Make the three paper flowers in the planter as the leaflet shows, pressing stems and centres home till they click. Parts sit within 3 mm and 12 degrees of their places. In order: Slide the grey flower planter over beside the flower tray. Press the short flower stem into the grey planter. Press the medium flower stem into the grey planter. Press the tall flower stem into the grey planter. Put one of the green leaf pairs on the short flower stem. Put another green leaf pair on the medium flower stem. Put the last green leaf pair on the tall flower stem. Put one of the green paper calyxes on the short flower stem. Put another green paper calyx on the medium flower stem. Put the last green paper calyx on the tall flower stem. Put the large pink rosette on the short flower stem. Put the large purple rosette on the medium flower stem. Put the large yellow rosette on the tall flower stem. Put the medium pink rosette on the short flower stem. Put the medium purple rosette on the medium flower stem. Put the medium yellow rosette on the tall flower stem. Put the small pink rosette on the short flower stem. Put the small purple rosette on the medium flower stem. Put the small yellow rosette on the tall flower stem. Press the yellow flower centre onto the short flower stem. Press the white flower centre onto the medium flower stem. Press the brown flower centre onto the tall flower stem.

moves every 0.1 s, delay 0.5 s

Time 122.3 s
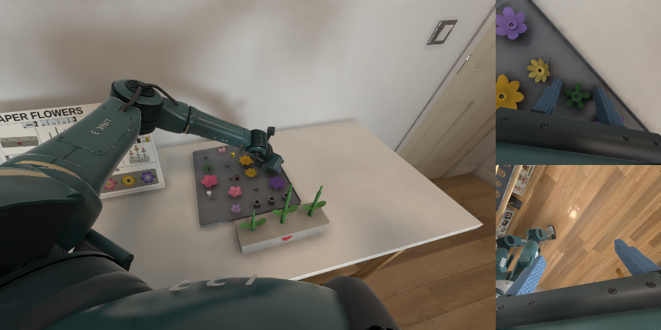C543 R645555218501600497590498457110e590499268 L524631383531587539579499439052e447545337 E526544

L500493500
L500489500e498489500
L500487500
L500488500
L499492500
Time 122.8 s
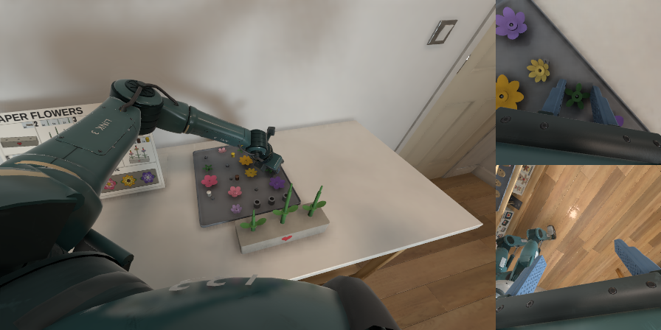C543 R645555218501600497590498457110e590499268 L524631383531587539579499439039e447545337 E526544

L500495500
hold
hold
hold
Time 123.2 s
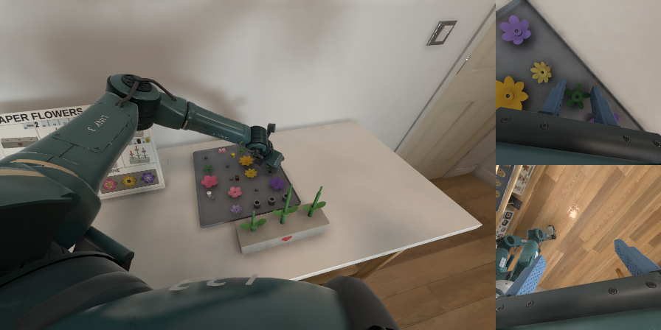C543 R645555218501600497590498457110e590499268 L524627383531587539579499439039e446542337 E526544

L498489492500503500500
L496478481500508500500
L493472470500516500500
L491473460499524500500
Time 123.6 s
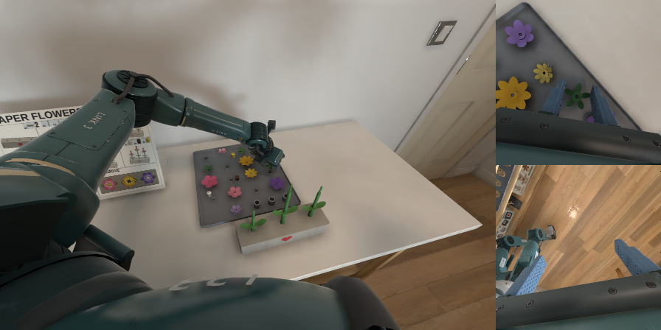C543 R645555218501600497590498457110e590499268 L524625383531587539579499439039e445541337 E526544

L490474455499527500500
L490476453499527500500e472484490
L490478452499528501500e474485489
L490478451500528501500e473489488
